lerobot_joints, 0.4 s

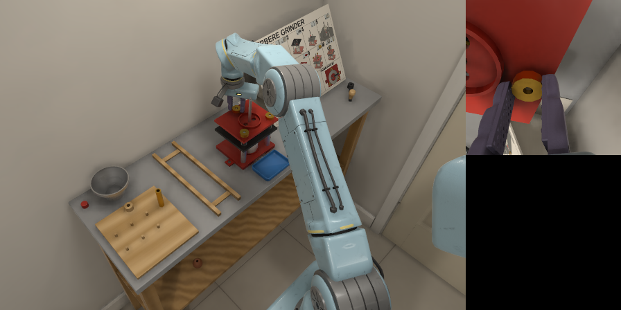R joints 29 55 9 60 -30 78 16, 663 -278 952, 0 0 -100, 86 52 0, 27. Torso joints 523. Base. Camera 19 331 1705, 49 -46 -74, -69 -73 0
{"j1.pos": 29.0, "j2.pos": 54.6, "j3.pos": 9.3, "j4.pos": 59.7, "j5.pos": -30.3, "j6.pos": 78.3, "j7.pos": 16.3, "grip.pos": 37, "t1.pos": 522.9, "forward.pos": 0.0, "left.pos": 0.0, "turn_left.pos": 0.0}

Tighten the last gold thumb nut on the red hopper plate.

{"j1.pos": 29.2, "j2.pos": 54.7, "j3.pos": 9.4, "j4.pos": 59.5, "j5.pos": -30.4, "j6.pos": 78.5, "j7.pos": 15.7, "grip.pos": 58, "t1.pos": 522.9, "forward.pos": -0.1, "left.pos": 0.0, "turn_left.pos": 0.0}
